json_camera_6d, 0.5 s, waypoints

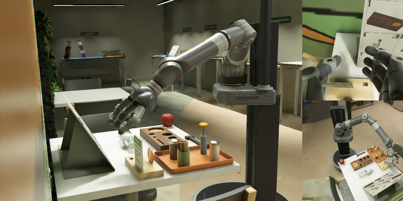R -112 94 1178, -66 74 -11, -33 -16 93, 55, tips 0 -40 175, 30 38 178, 0 38 178, -30 38 178. Base. Camera 1214, -3 -98 -18
{"arm": {"position": [-0.112, 0.094, 1.178], "rotation": [-0.673, -0.651, -0.350, -0.332, -0.157, 0.930], "gripper": 0.055, "thumb": [0.000, -0.040, 0.175], "index": [0.030, 0.038, 0.178], "middle": [0.000, 0.038, 0.178], "ring": [-0.030, 0.038, 0.178]}, "base": [0.000, 0.000, 0.000]}

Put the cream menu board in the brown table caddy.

{"arm": {"position": [-0.112, 0.094, 1.178], "rotation": [-0.673, -0.652, -0.350, -0.332, -0.158, 0.930], "gripper": 0.055, "thumb": [0.000, -0.040, 0.175], "index": [0.030, 0.038, 0.178], "middle": [0.000, 0.038, 0.178], "ring": [-0.030, 0.038, 0.178]}, "base": [-0.043, 0.000, 0.000]}
